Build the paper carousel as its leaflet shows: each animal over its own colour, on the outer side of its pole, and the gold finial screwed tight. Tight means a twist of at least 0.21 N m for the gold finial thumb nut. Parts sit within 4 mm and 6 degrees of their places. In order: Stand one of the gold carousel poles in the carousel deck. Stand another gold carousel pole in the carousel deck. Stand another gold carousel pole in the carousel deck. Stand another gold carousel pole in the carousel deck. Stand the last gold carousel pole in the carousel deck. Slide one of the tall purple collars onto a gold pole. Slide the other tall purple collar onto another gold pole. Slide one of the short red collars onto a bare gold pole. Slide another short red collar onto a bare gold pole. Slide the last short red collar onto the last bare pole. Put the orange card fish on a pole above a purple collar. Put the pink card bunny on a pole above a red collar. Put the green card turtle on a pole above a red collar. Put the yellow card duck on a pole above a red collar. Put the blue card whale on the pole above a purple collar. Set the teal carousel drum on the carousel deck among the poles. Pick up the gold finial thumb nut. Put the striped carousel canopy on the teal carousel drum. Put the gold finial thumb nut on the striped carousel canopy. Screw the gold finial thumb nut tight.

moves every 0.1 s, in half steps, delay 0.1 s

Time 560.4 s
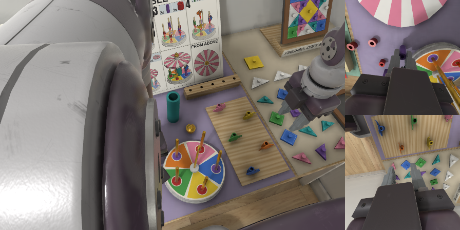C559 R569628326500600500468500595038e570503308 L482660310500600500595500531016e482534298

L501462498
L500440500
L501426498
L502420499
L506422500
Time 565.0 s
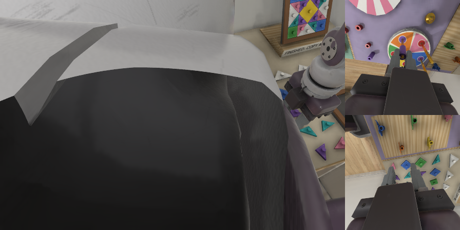C559 R569628326500600500468500595038e570503308 L501639315500600500595500531016e497515293

L499510498
L499510498
L499510498
L499510498
L499510498
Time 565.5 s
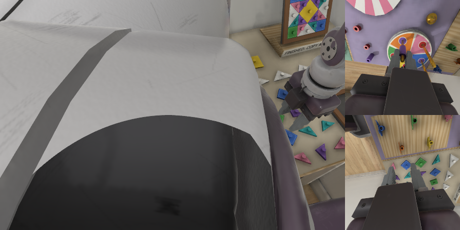C559 R569628326500600500468500595038e570503308 L501642315500600500595500531016e497518294

L499510498
L501510498
L501510498
L499508498
L499508498
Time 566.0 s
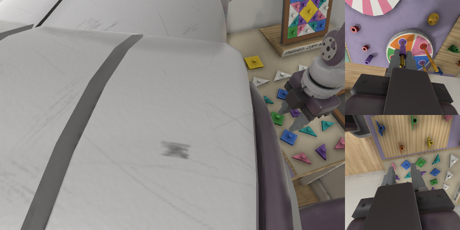C559 R569628326500600500468500595038e570503308 L501644315500600500595500531016e497520295

L499510498
L501510498
L501510498
L501510498
L499510498
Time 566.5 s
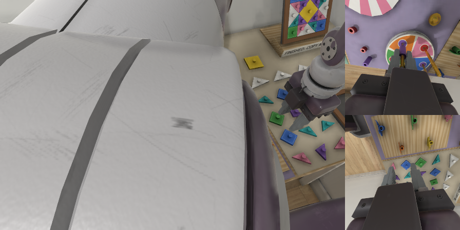C559 R569628326500600500468500595038e570503308 L501648315500600500595500531016e497523296

L499510496
L499510496
L499510498
L498510499
L498510499
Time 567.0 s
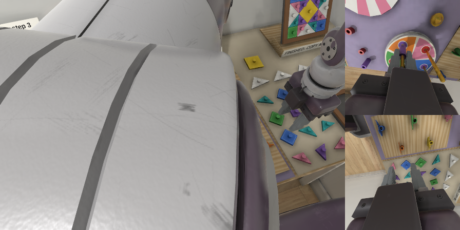C559 R569628326500600500468500595038e570503308 L501651315500600500595500531016e497526297

L499510498
L499508498
L499506498
L499506498
L500506500
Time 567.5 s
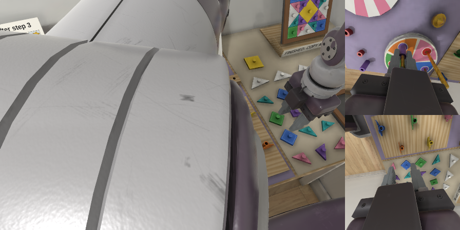C559 R569628326500600500468500595038e570503308 L500653315500600500595500531016e497528297

L500506500
L499498498
L499498498
hold
hold
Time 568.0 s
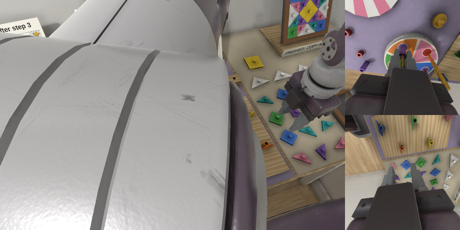C559 R569628326500600500468500595038e570503308 L500654315500600500595500531016e497529297

hold
hold
L501498498500500500518
hold
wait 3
L501478498
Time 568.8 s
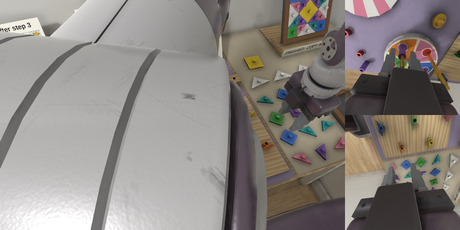C559 R569628326500600500468500595038e570503308 L501654315500600500595500531034e498529297

L502446501
L500426500
L499422498
L497422497
L497422495
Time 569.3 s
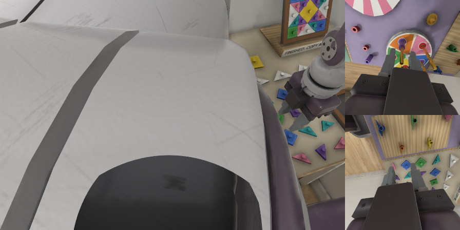C559 R569628326500600500468500595038e570503308 L501639316500600500595500531034e497513292

L497440495
L499472496
L499494498
hold
L499498498500500500503
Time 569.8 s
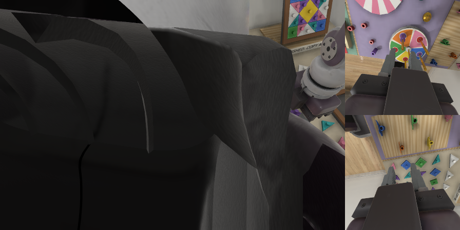C559 R569628326500600500468500595038e570503308 L501629315500600500595500531034e496507289

L492496492
L479494479500500500506
L464492465
L449490451
L449494438
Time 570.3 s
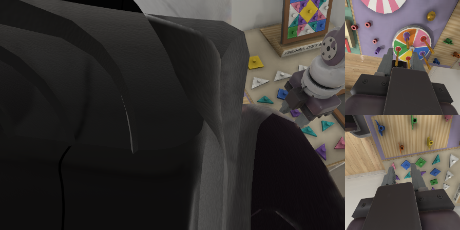C559 R569628326500600500468500595038e570503308 L495628311500600500595500531043e491504287

L455502431
L460510427
L461512425500500500504
L466520428
L472532436500500500497
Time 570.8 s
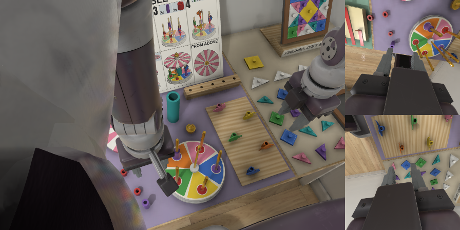C559 R569628326500600500468500595038e570503308 L484630293500600500595500531047e483504285

L480550453
L491564473
L500570485
L505566491
L504552493
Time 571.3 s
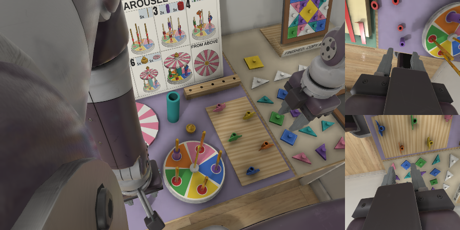C559 R569628326500600500468500595038e570503308 L480643284500600500595500531044e480517289

L502540494
L501524498
hold
hold
L501500498
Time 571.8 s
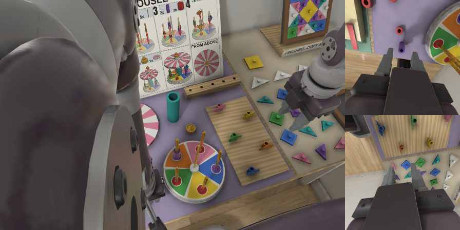C559 R569628326500600500468500595038e570503308 L481653284500600500595500531044e480526292

L499508498
L497516497
L496520499
L498520499
L499520498
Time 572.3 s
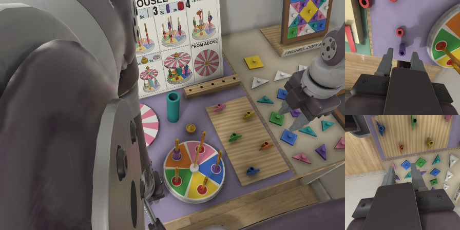C559 R569628326500600500468500595038e570503308 L480657284500600500595500531044e479531293

L501520498
L501512498
hold
hold
L501498498500500500460
